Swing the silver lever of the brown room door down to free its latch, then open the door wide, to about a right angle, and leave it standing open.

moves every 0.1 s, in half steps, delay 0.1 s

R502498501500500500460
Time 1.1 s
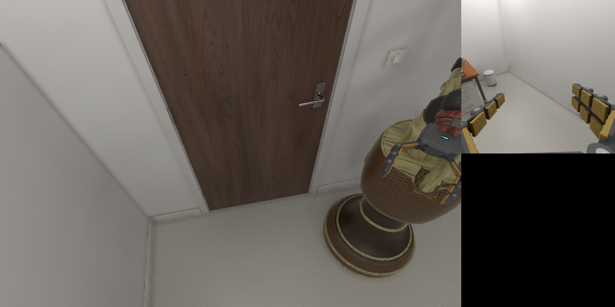C552 R598663333440531427421492561132e705619462

R494502510503502499460
R483510525507506497460
R469520547510512495500
R454528568516518493500
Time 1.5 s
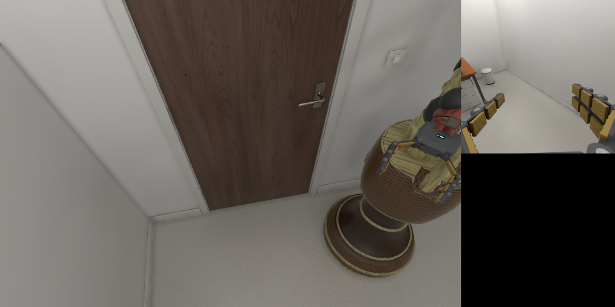C552 R595664336438534429423491563132e706618461

R447534585519522492460
R445536595521522492460
R450536603521520492460
R454532608521520492460
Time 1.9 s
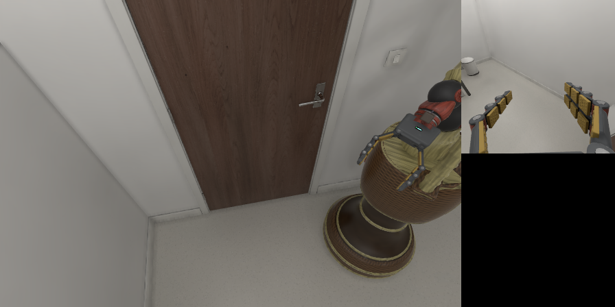C552 R585671354432546443431487571104e712609453

R458530612521520492461
R461528614521520492500e518474436
R465526617520520494500e513484436
R467524618522520495500e508484437
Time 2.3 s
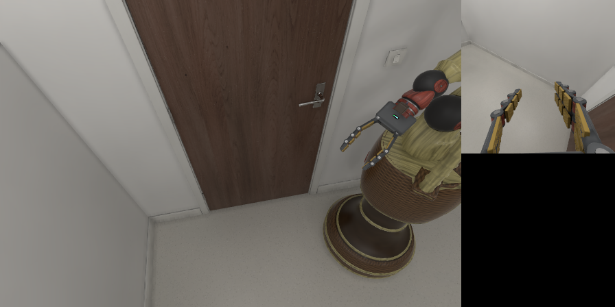C552 R576678375429557459439480577067e718606440

R471526618521520496500e500486437
R474526620521518496500
R479526620519518495500
R481524621520520498500
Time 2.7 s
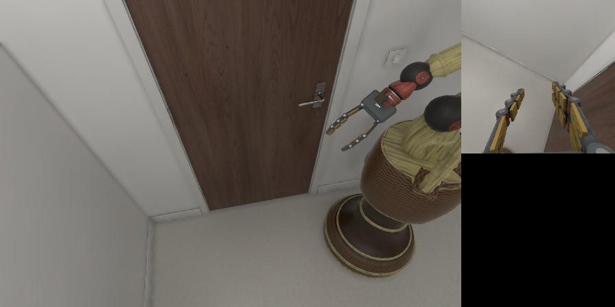C552 R570683399427563475448471580060e720605427

R483528621520520498500
R486528620519520500500
R491530620521520501500
R493530620522522502500
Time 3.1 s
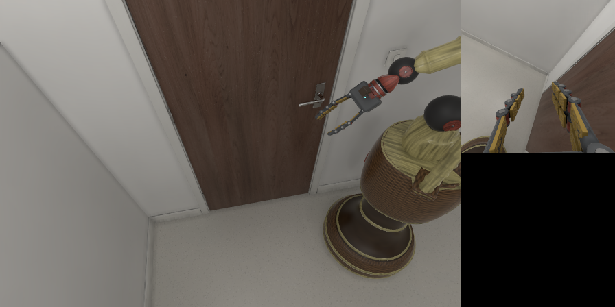C552 R567689422425566492457462582060e715605416

R499532618522522502500
R502536618521522503500
R504540617524524503500e459504487
R507540616524526503500
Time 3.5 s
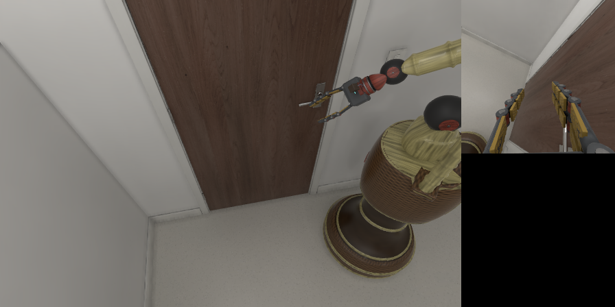C552 R565696445424564512470450581060e709607409

R508544610524524503500
R511546605524524503500
R511542586521520501500
R510534565517514499500
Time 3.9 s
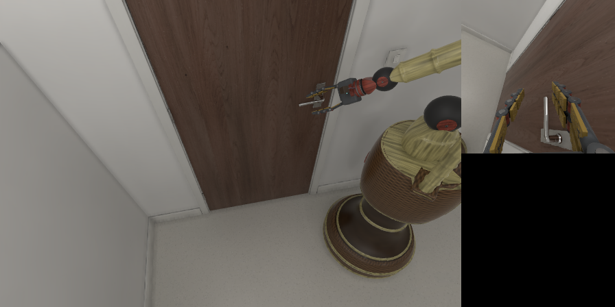C552 R566705466427560533483437576060e698607409

R509520540510510499500
R508508519
hold
hold
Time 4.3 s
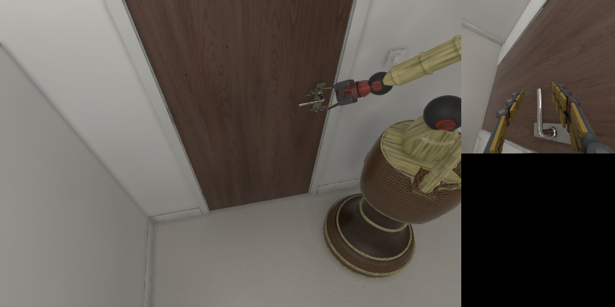C552 R567709473430559540486433573060e690603412

hold
hold
hold
R504494500
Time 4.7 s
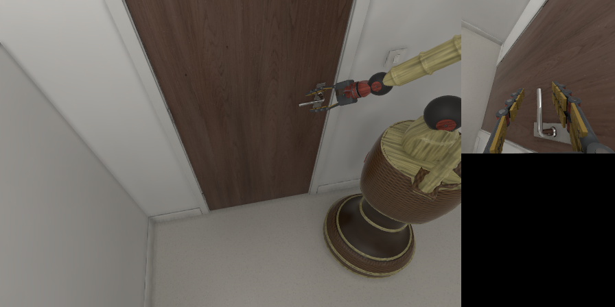C552 R567710473430558541486433573060e689603412

hold
hold
hold
R502500504502500501485
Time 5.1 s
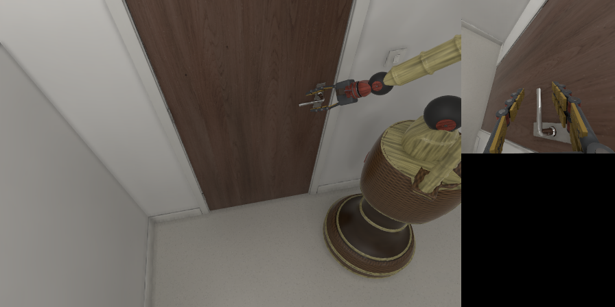C552 R567709473430558541487433573060e690603412

R502510513503502499500
R502522524505506496500
R500536539508510495500
R500546551509512493500
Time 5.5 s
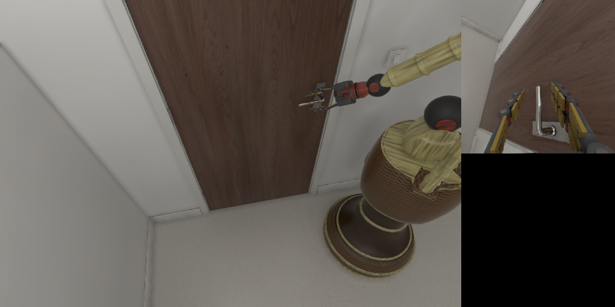C552 R567713476432559544487431572053e686602413

R500548551509510493500
R499542548508510495460
R500534539507508497460
R501526529507506497460
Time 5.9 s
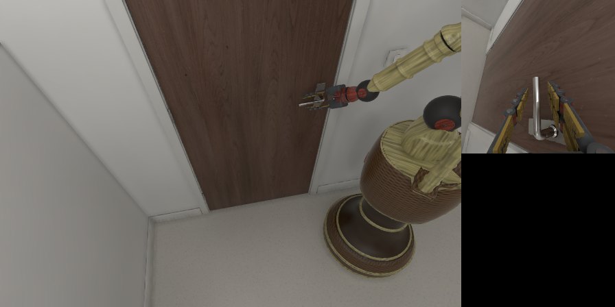C552 R566723487438559552489428569039e672603420

R502514515504504498465
R503502507
hold
hold
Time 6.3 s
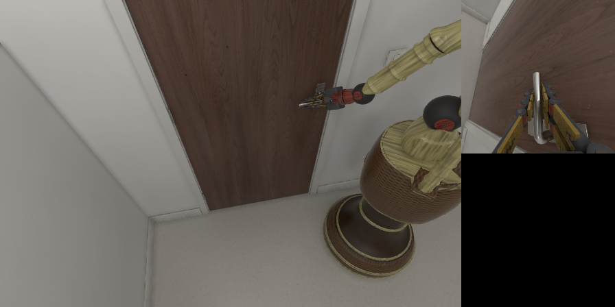C552 R565726489440559554489427567015e666604423

hold
hold
R503498502504500493500e491496504
R505504503507498485500
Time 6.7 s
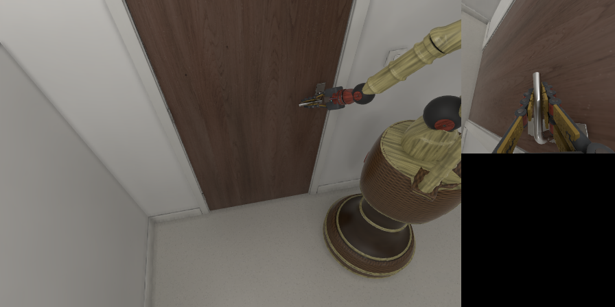C552 R565726489440559554489427567014e666604423

R505510503507496476500
R507516504507494469500
R510518503508494467500
R511518504508492467500
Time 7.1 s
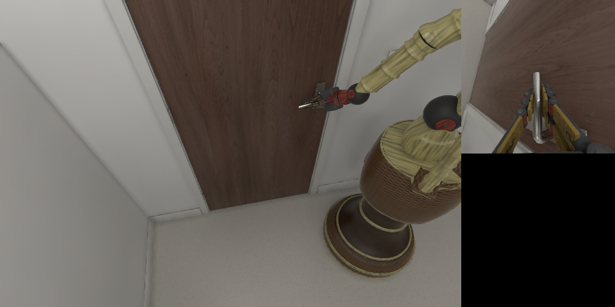C552 R566729489451566557476427563014e658599426

R513518506506492466500
R516518505506492466500
R517516506505492468500
R517512503503492472500
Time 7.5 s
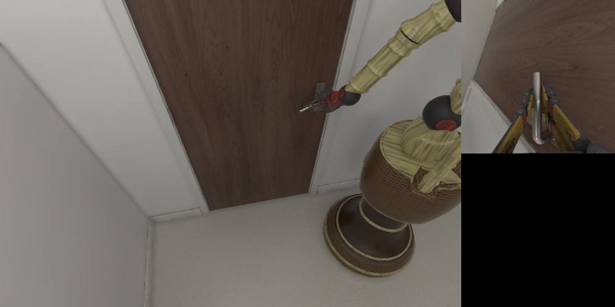C552 R567733490465572559457431559014e645593430

R516506493500496481500
R515502479500500488500
R514500453500504493500
R513500431497508493500
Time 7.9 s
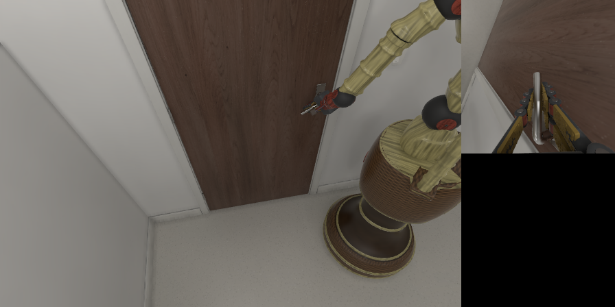C552 R568735488474575561450436558014e638592431

R513498409497510498500
R508496397495512501500
R503494390494512506500
R497492389493514512500
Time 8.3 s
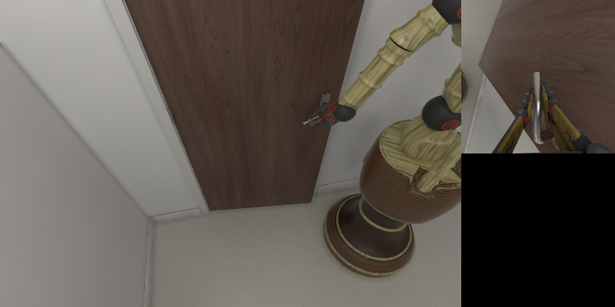C552 R569735469481575563458436564014e634591424

R491492387493514515500
R485490389492514516500
R481490388494514517500
R477488391495514520500
